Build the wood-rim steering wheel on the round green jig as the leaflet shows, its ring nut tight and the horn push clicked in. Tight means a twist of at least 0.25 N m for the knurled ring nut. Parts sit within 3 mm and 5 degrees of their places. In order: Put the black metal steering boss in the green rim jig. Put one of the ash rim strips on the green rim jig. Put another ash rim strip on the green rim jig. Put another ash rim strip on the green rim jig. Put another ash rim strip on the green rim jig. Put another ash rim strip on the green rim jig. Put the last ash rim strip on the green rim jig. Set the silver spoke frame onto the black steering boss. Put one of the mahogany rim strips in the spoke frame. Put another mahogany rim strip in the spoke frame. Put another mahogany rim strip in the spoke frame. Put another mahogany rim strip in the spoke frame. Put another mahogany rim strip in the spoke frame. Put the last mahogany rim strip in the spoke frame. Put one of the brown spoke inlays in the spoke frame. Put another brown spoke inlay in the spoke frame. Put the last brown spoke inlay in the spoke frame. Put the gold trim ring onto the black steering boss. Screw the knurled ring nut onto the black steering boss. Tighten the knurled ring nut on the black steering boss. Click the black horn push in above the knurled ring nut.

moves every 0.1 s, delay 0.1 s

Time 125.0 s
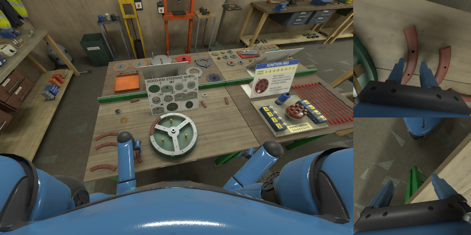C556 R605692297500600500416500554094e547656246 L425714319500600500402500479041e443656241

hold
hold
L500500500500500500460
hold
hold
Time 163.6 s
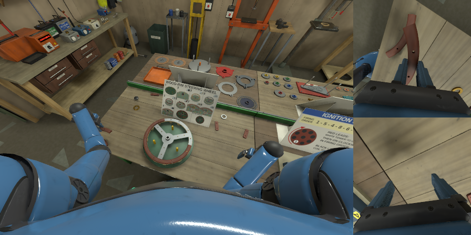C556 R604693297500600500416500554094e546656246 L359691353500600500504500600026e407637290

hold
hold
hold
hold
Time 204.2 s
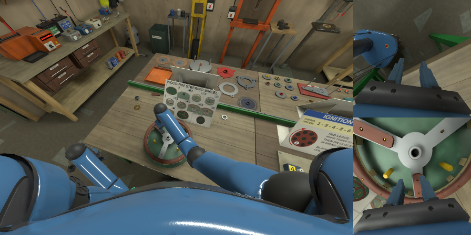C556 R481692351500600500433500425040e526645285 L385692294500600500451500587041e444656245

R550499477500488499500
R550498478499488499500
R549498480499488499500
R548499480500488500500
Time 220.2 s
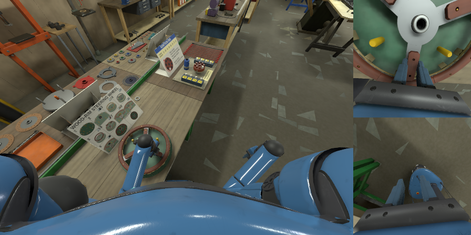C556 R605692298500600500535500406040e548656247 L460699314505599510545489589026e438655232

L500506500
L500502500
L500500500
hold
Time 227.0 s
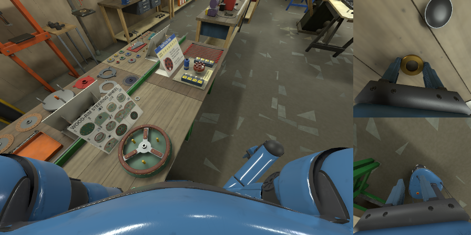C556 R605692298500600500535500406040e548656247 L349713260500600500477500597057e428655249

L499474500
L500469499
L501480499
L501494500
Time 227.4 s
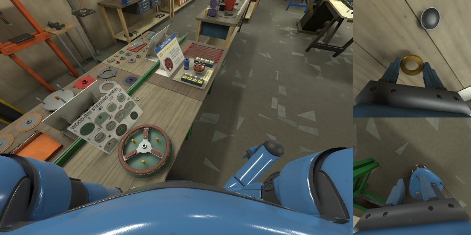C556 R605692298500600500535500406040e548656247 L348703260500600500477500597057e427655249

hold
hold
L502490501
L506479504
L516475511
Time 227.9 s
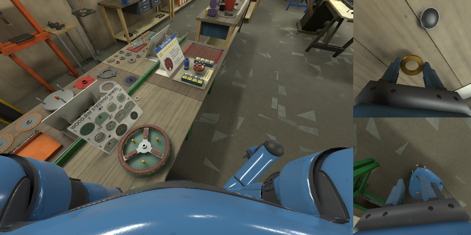C556 R605692298500600500535500406040e548656247 L349700261500600500476500597057e428655249

L526477519
L532484526
L536492531
L537497533
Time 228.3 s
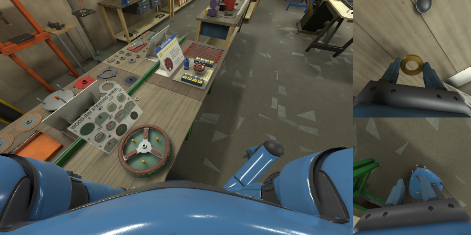C556 R605692298500600500535500406040e548656247 L361691270500600500476500597057e436656249

L537500533
L538502533
L538503534
L538502534
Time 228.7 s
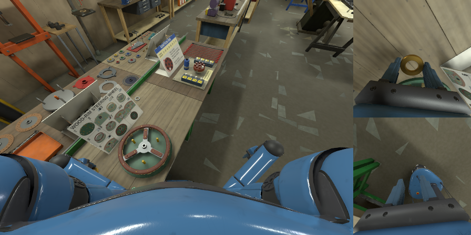C556 R605692298500600500535500406040e548656247 L378692285500600500477500597057e444656245

L538501533
L540500531
L542500530
L542500530
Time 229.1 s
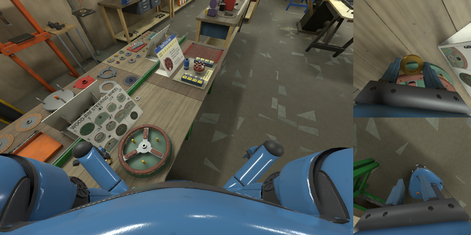C556 R605692298500600500535500406040e548656247 L395692299499600500477500597057e446656241

L542501530
L543502529
L544501528
L545499527
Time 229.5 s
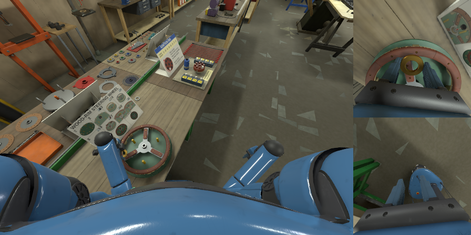C556 R605692298500600500535500406040e548656247 L414692312499600500477500597057e444656242

L546498524
L543499519
L537501515
L527505510
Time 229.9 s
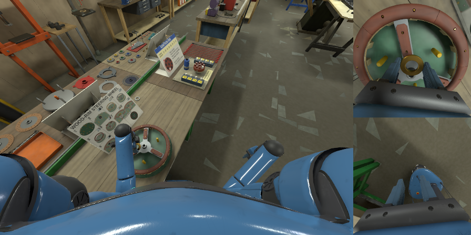C556 R605692298500600500535500406040e548656247 L433692322499600500477500597057e442656246

L517508507
L508506504
hold
hold
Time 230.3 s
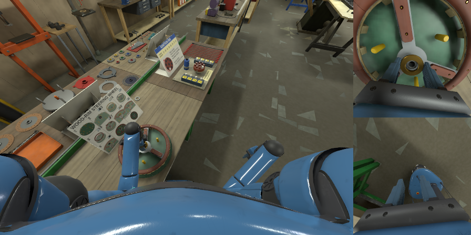C556 R605692298500600500535500406040e548656247 L440695324500600500477500597057e442656247

hold
L501501500
L502503500
L501505499
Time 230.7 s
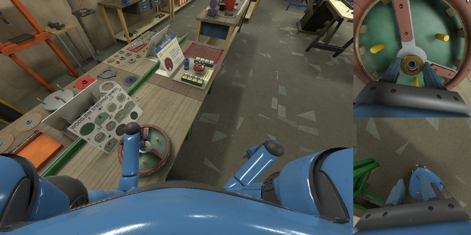C556 R605692298500600500535500406040e548656247 L440696324500600500477500597057e442656247

L500506499
L500507500
L499508499
L499508499
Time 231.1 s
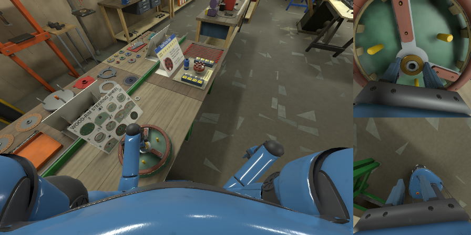C556 R605692298500600500535500406040e548656247 L440699324500600500477500597057e442656245

L500507499
hold
L500499499
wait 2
L500500499500500500514
hold
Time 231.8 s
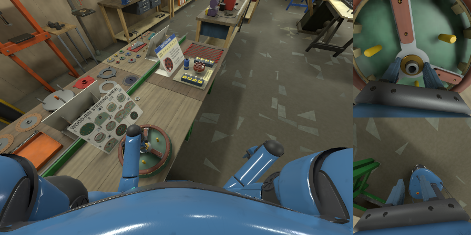C556 R605692298500600500535500406040e548656247 L440701324500600500476500597057e442656245

hold
L500499500
L500493500
L500484500
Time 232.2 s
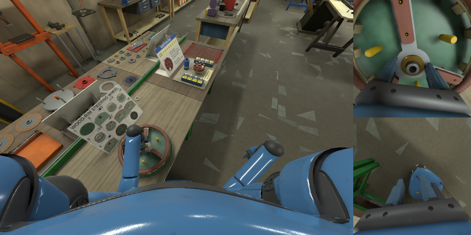C556 R605692298500600500535500406040e548656247 L440699324500600500476500597071e442656245

L495480497500497500500
L484482491499492500500
L474488484499487500500
L469495480500484500500
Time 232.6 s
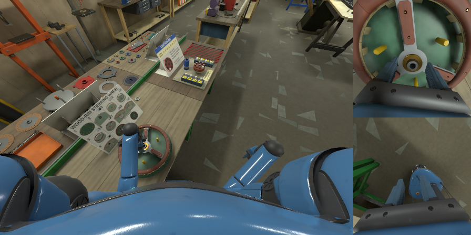C556 R605692298500600500535500406040e548656247 L435692321500600500468500595071e442656244

L466500479500483500500
L464501480500482501500
L463500481500482501500
L465500480500483501500
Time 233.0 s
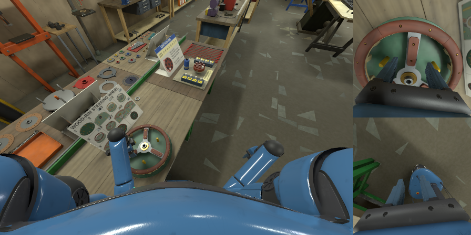C556 R605692298500600500535500406040e548656247 L418692311500600500441500581071e445655239

L465500480499483501500
L463498479499482501500
L463498479500482500500
L463499480500482500500
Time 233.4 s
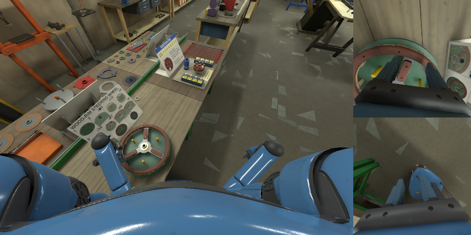C556 R605692298500600500535500406040e548656247 L402691301501600500422500562071e447655240

L465499482500483501500
L468499485499485501500
L474500489499488501500
L480500492500491501500
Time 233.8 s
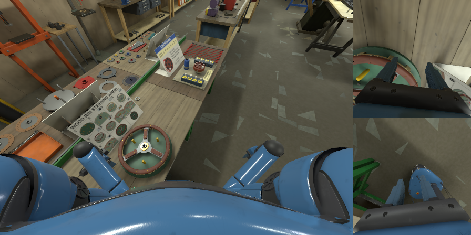C556 R605692298500600500535500406040e548656247 L388691295500600500409500543071e445656244

L488500494500494501500
L495500497
hold
hold
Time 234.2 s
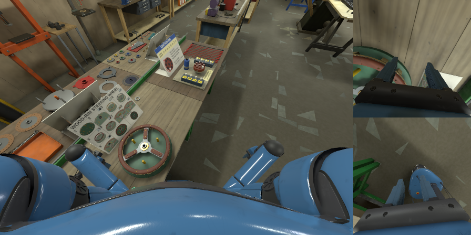C556 R605692298500600500535500406040e548656247 L385691293500600500407500538071e445656245

hold
B500499501
B501497506
B502493513
B503490519
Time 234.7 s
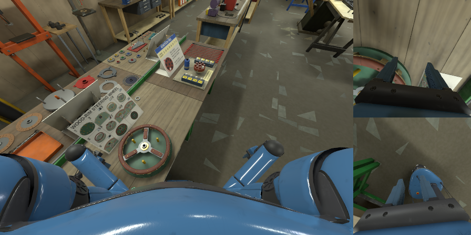C556 R606692298500600500535500406040e549656248 L385691293500600500407500538071e446656245

B504486525
B506483532
B507480538
B508477544
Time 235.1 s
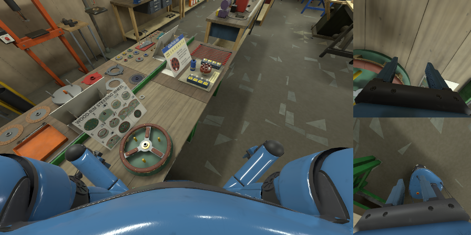C556 R605692298500600500535500406040e548656247 L385691293500600500407500538071e445656245

B508474550
B509472554
B511469559
B512466564
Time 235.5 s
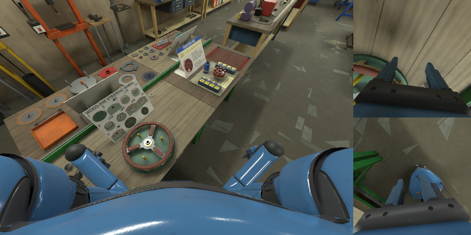C556 R606692298500600500535500406040e548656248 L385691293500600500407500538071e445656245

B513464568
B513463571
B514462575
B515461577
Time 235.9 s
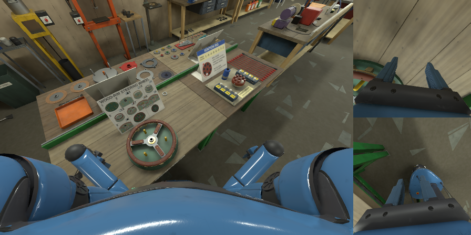C556 R605692298500600500535500406040e548656247 L385691293500600500407499538071e444656245

B515459579
B515458580
B516458582
B516458582
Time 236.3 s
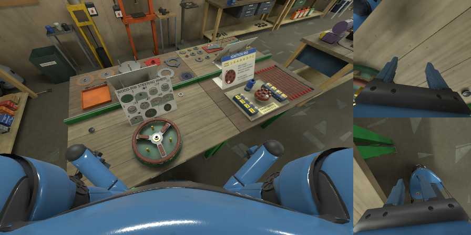C556 R605692298500600500535500406040e548656248 L385691293500600500407500538071e445656245

B516457582
B515458581
B515459580
B515460578
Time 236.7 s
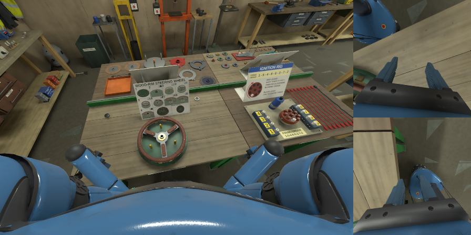C556 R605692298500600500535500406040e548656247 L385691293500600500407499538071e444656245

B515460577
B513462573
B513464570
B512465567
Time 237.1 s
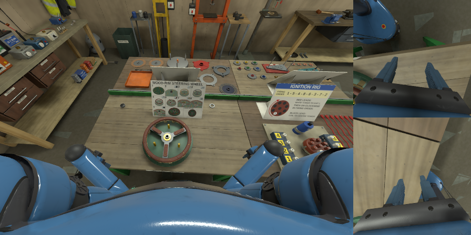C556 R605692298500600500535500406040e547656247 L385691293500600500407499538071e444656245

B511467562
B510470557
B510473553
B509475548
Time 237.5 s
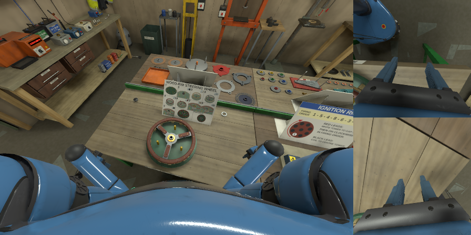C556 R605692298500600500535500406040e547656247 L385691293500600500407499538071e444656245

B507478542
B506481536
B505485530
B504488523
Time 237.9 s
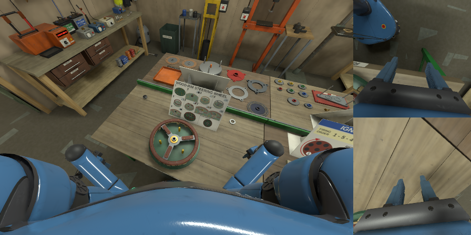C556 R605692298500600500535500406040e548656248 L385691293500600500407499538071e445656244

B502491517
B501494511
hold
hold
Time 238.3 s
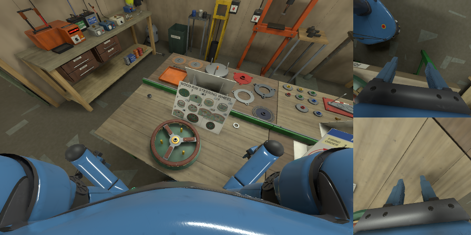C556 R605692298500600500535500406040e548656247 L385691293500600500407499538071e444656245

hold
hold
hold
hold
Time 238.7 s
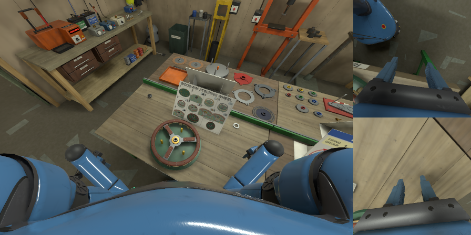C556 R605692298500600500535500406040e548656247 L385691293500600500407500538071e445656245

R502500510500500500522
R503500521
R504499531
R505498539500499500500
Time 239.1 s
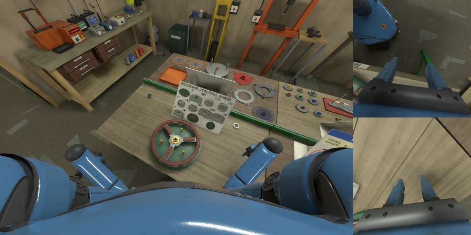C556 R607692307500600500535500406062e553656252 L385691293500600500407500538071e445656245

R507499546
R508499549
R508500550
R509501550501499500500
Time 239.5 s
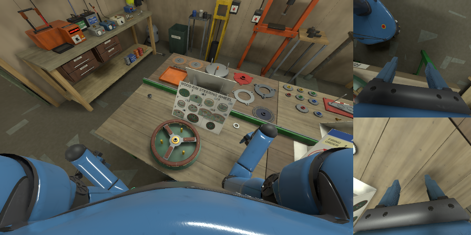C556 R609692325500600499536499407062e563653266 L385691293500600500407500538071e445656245

R510501550
R510500549501499500500
R509499548
R509500546
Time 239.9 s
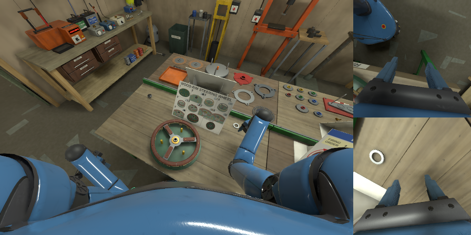C556 R614692347500600499537499407062e572646284 L385691293500600500407500538071e445656245

R510503546501499500500
R509508546
R507517538
R505524527
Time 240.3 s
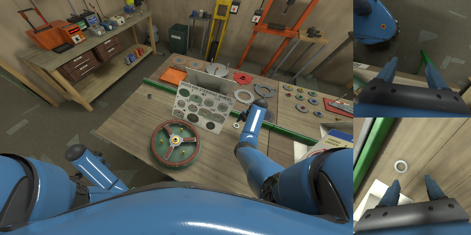C556 R618697369499600499538499408062e579634300 L385691293500600500407500538071e445656245

R503524514501499499500
R501519505
R500511500
hold
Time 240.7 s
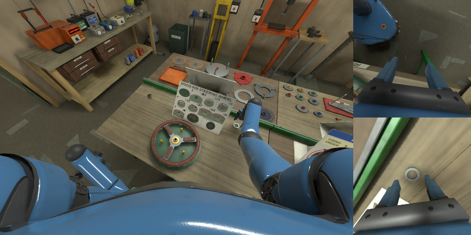C556 R618705373500600499539499408062e580630305 L385691293500600500407500538071e445656244

R500500499500500500500
hold
hold
R502509501
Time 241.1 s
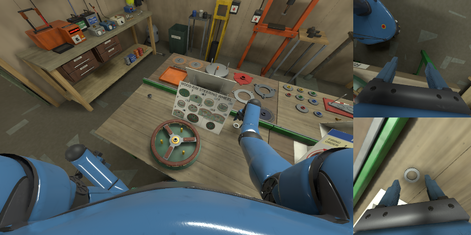C556 R618705373500600500539500408062e580630305 L385691293500600500407500538071e445656245

R502517501
R502520499
R501519498
R500513499
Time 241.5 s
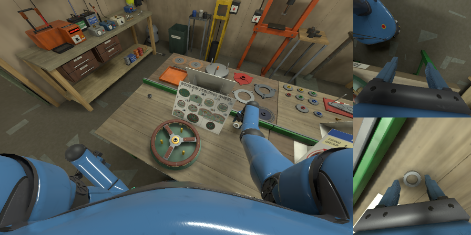C556 R619712373500600499539499408062e583626308 L385691293500600500407500538071e445656245

R500507500
hold
hold
R500500500500500500460
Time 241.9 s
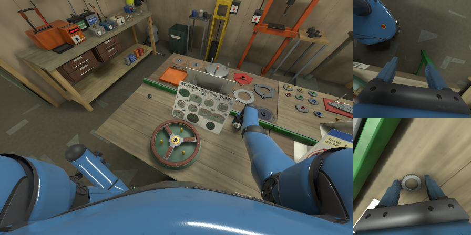C556 R619715373500600500539500408062e583624309 L385691293500600500407500538071e445656245

R500500500500500500460
R500500500500500500460
hold
R500500499500500500460
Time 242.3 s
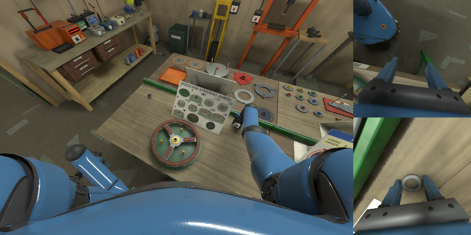C556 R619715373500600500539500408046e583624309 L385691293500600500407500538071e445656245

R500500499500500500490
R500498500500500500490
R501491501500500500490
R500483501
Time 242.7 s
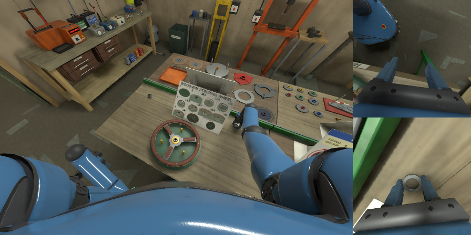C556 R619714373500600500539500408045e583625308 L385691293500600500407500538071e445656245

R500474500
R499469500
R500479500
hold
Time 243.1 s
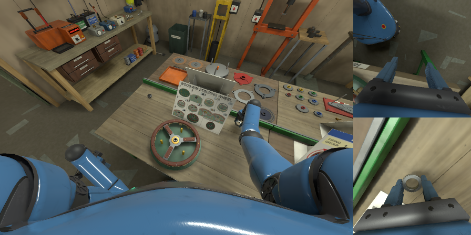C556 R619703373500600500539500408045e581630305 L385691293500600500407500538071e445656245

hold
hold
hold
hold
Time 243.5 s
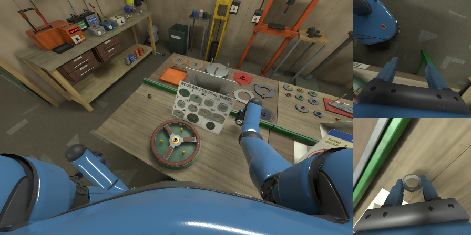C556 R619703373500600500539500408045e581629305 L385691293500600500407500538071e444656244

R499492499
R498485500
R499481500
R500479500
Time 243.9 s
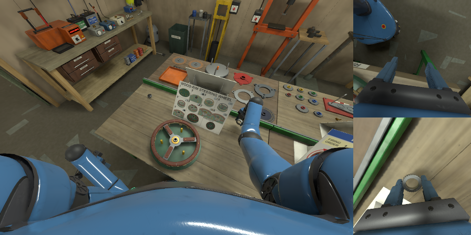C556 R618699373500600500539500408045e580631304 L385691293500600500407500538071e445656245

R500481500
R499486500
R499493500
hold
